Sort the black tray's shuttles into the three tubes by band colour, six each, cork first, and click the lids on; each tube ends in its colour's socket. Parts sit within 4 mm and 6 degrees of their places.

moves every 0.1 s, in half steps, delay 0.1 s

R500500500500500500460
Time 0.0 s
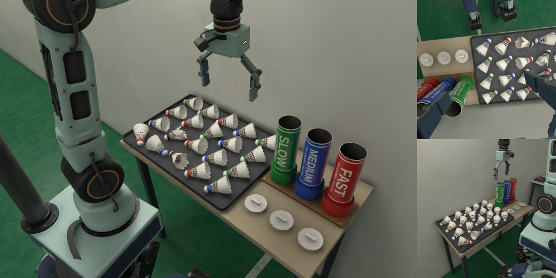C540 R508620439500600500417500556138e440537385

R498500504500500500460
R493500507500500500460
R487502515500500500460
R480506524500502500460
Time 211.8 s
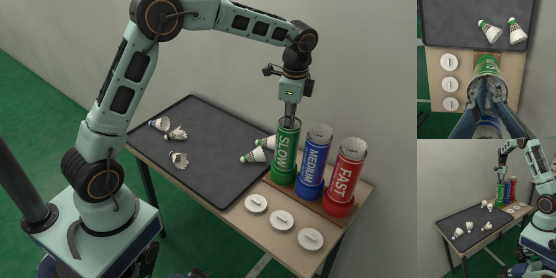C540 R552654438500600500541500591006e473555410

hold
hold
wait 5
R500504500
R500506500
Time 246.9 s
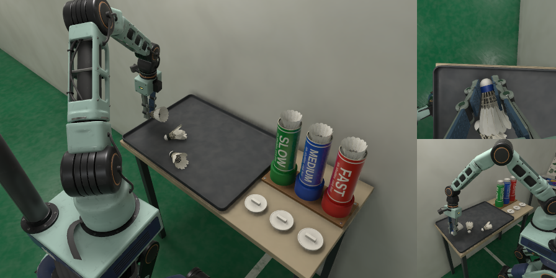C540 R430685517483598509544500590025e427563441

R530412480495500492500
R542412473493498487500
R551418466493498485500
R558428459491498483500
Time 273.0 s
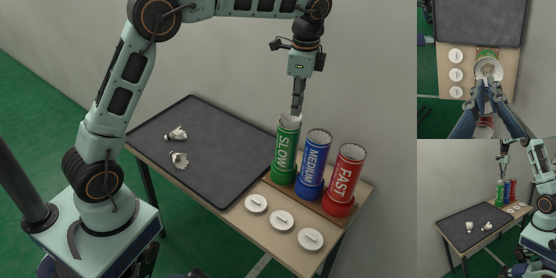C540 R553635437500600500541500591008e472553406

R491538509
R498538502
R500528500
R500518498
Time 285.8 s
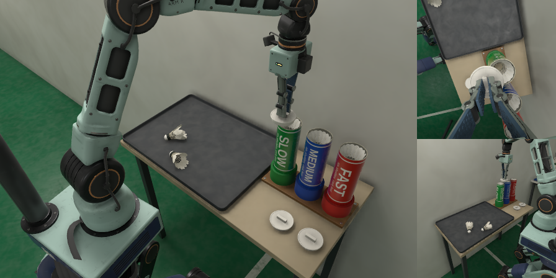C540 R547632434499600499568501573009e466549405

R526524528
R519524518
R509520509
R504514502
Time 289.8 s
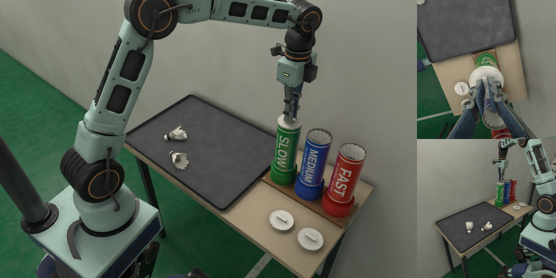C540 R552641438501600500568500573009e471553409

R500512500
R498514500
R498516500
hold
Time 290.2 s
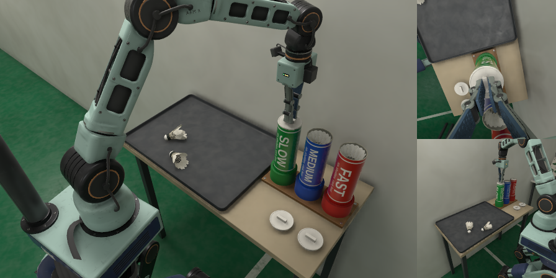C540 R552642438501600500568500573009e471553410

hold
R498512500
R498508502
R500504502
R500500502
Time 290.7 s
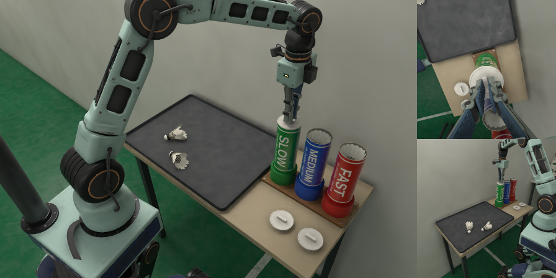C540 R552642439500600500568500573009e471554410

R498496500
R498492500
hold
hold
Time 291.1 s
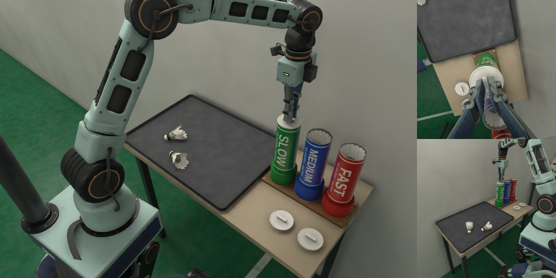C540 R552641439500600500568500573009e471553409

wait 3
R500502502
R500504502
R500506500
hold
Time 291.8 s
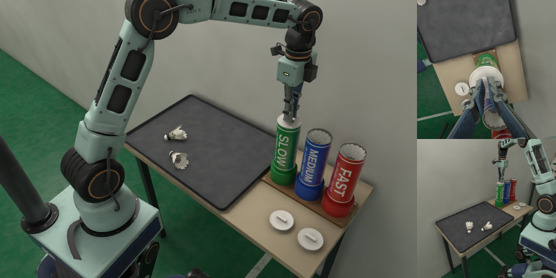C540 R552642439500600500568500573009e471554410

R500502500
R500502500500500500521
hold
hold
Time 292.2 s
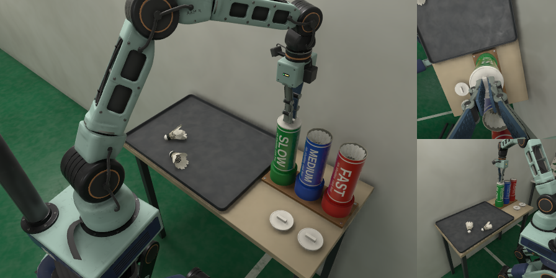C540 R552642439500600500568500573012e471554410

hold
hold
hold
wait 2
R500496500
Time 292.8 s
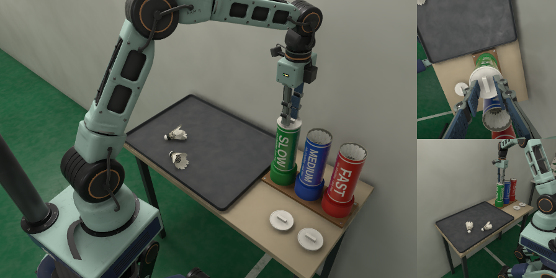C540 R552642439500600500568500573030e471554410

R500488500
R500476500
R500466496
R497460484
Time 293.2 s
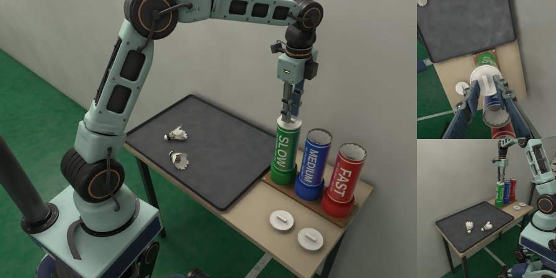C540 R552637438500600500568500573030e470553409

R495458467
R489470445
R484492426
R483518414
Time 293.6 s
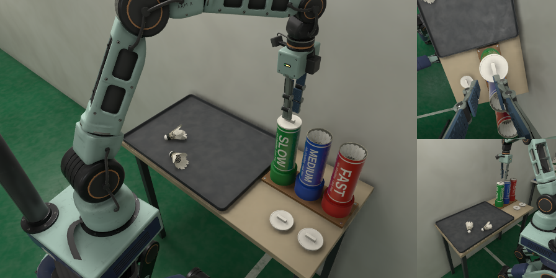C540 R550632428500600500568500573030e466548403

R483538414
R485556420
R486566429
R487578437
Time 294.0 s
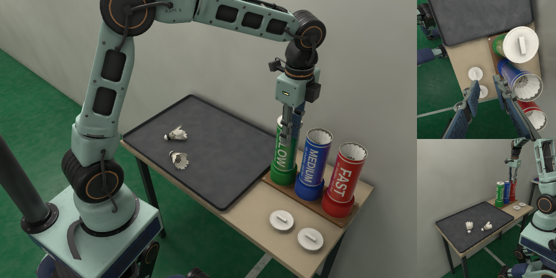C540 R546643410500600500568500573030e464546397

R488582447
R490586453
R491588461
R495594469
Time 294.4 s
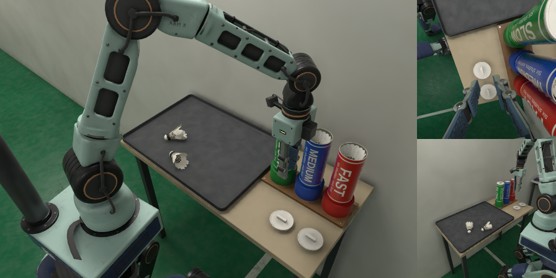C540 R544662400500600500568500573030e468548396

R496594476
R496590482
R497578488
R499566494
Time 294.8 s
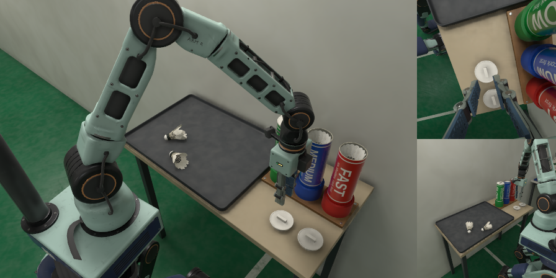C540 R543681395499600500568501573030e477553398

R500560496
R500550498
R500540498
R498534500
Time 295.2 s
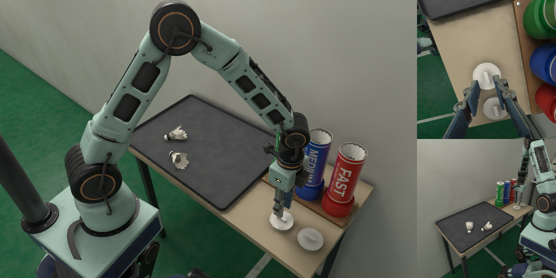C540 R543692395500600500568501573030e484558400

R498532502
R500528500
R500528500
R500520500
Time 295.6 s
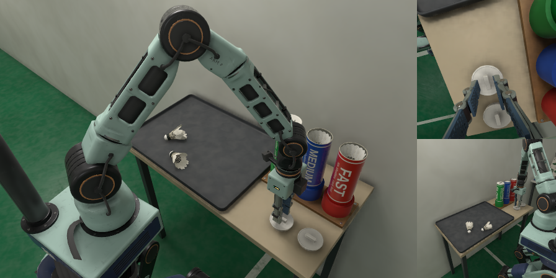C540 R543699395500600500568500573030e487561400

R500514500
R500508500
hold
hold
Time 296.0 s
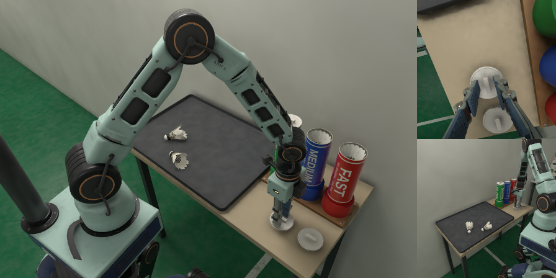C540 R543701395500600500568500573030e488562400

R500498500500500500477
hold
hold
hold
hold
